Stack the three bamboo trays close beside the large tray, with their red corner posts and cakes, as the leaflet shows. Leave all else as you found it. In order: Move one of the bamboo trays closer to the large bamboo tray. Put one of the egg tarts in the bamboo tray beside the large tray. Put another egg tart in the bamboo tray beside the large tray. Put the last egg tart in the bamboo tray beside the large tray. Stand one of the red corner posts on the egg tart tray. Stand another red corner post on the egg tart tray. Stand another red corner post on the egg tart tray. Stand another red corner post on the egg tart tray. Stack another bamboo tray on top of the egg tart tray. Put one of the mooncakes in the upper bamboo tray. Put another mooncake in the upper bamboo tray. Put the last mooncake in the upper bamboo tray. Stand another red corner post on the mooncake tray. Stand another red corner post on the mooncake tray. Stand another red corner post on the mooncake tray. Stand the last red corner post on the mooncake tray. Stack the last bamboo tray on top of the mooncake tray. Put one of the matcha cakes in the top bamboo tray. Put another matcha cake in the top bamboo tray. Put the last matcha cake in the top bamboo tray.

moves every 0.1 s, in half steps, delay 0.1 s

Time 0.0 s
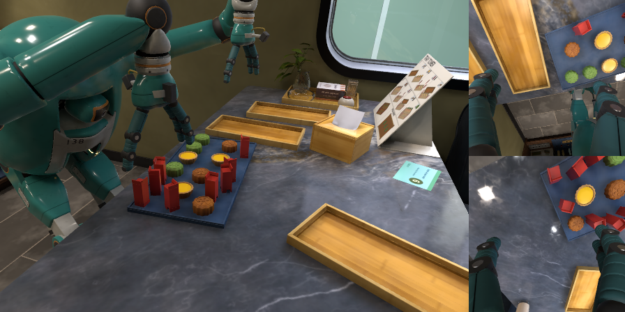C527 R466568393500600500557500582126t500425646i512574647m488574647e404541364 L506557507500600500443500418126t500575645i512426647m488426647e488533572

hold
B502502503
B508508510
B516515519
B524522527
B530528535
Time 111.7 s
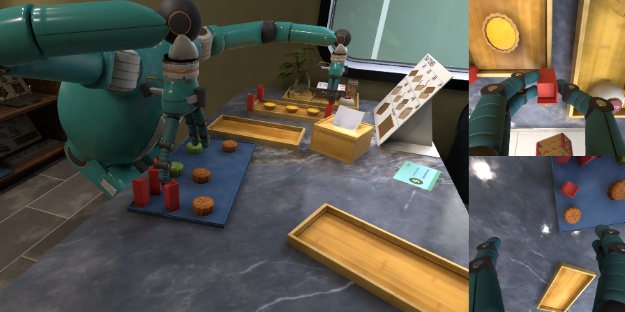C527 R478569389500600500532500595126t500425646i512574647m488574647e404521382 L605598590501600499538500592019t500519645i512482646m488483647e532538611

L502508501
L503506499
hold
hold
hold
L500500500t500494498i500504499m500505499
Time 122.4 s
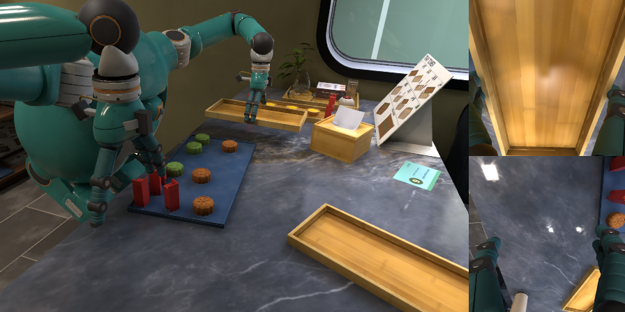C527 R461569359500600500533500595126t500425646i512574647m488574647e388521351 L523592527500600500534500594126t500587638i512412637m488412637e498527598

L519458538
L529482555
L535494564
L537498565
L535498564i500523510
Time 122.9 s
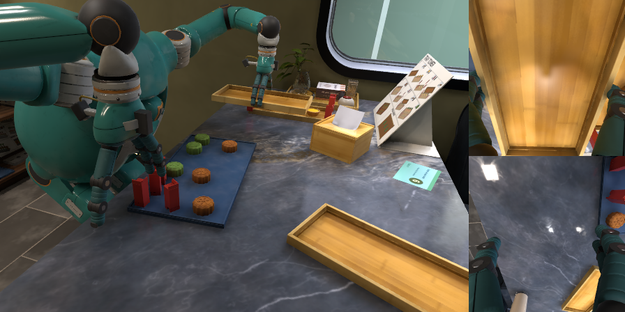C527 R461569359500600500533500595126t500425646i512574647m488574647e388521351 L529584540500600500534500594126t500587638i512412637m488412637e488524603

L535498564
L536498563
L538498562
L542498559e493504505
L543498557
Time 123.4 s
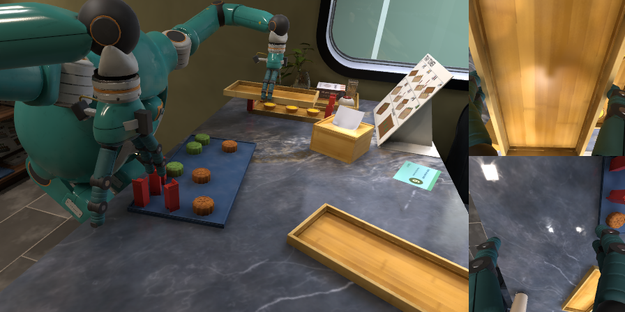C527 R461569359500600500533500595126t500425646i512574647m488574647e388521351 L539584557500600500534500594126t500587638i512412637m488412638e483522606

L547498555
L547502555
L547502555
L545500554
L545498554
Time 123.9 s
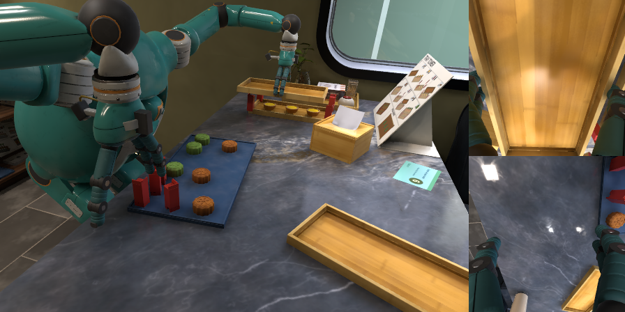C527 R461569359500600500533500595126t500425646i512574647m488574647e388521351 L552585573500600500534500594126t500587638i512412637m488412638e485524605

L545498554
L538504548
L530512538
L517520520
L505524507
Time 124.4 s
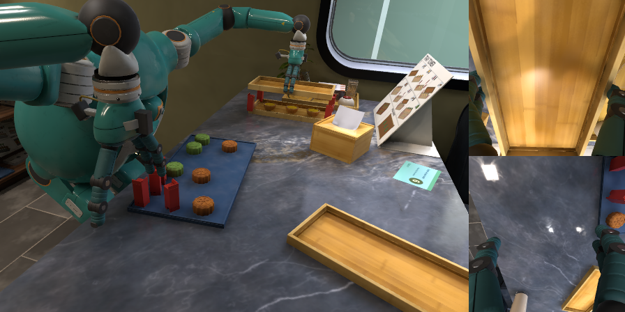C527 R461569359500600500533500595126t500425646i512574647m488574647e388521351 L562587585500600500534500594126t500587638i512412638m488412638e490526603

L500514500
hold
hold
hold
Li500524510
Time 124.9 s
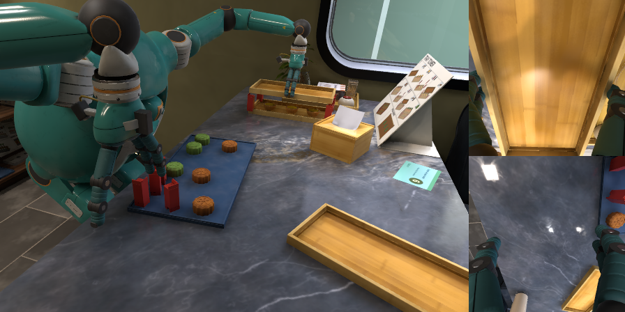C527 R461569359500600500533500595126t500425646i512574647m488574647e388521351 L562590585500600500534500594126t500587638i512412638m488412638e490526603

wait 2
L501502503500498500500
L502504505
L503506504
L502504501
L500502500
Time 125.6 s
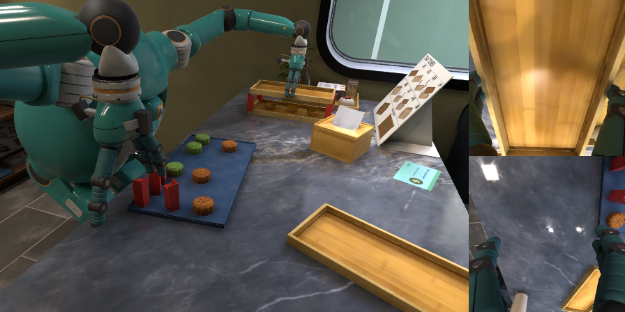C527 R461569359500600500533500595126t500425646i512574647m488574647e388521351 L563591586500600500533500594126t500587638i512412638m488412638e490526603

hold
hold
L500500500
L501504498
L501506498
L500508500
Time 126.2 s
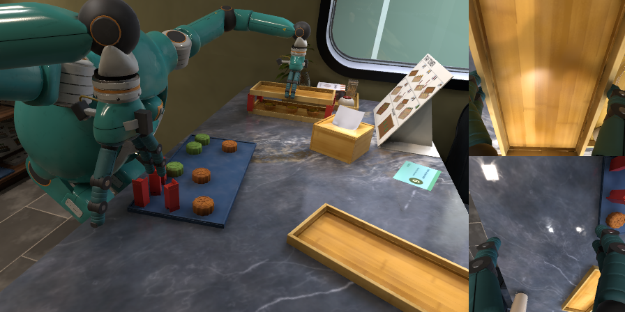C527 R461569359500600500533500595126t500425646i512574647m488574647e388521351 L563592586500600500533500594126t500587638i512412638m488412638e491526603

L500508500
L500506500
L499504502
L499504502
hold
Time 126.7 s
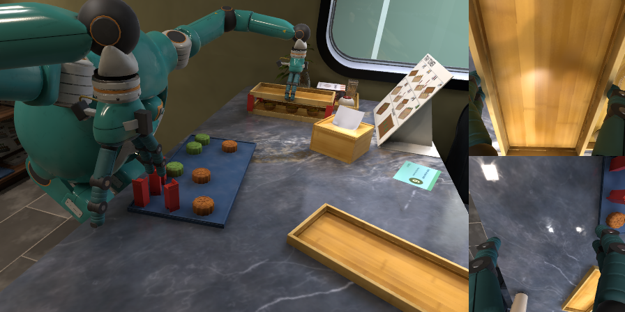C527 R461569359500600500533500595126t500425646i512574647m488574647e388521351 L563594586500600500533500594126t500587638i512412637m488412638e491527603

Lt500474510i500525510
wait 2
L501502503
Lt500481508i500519508m500515507
Lt500494503i500506503m500505502
Lt500501499i500499499m500499499
Lt500502498i500498498m500498498
Lt500503498i500497498m500497498
Lt500504497i500496498m500496498
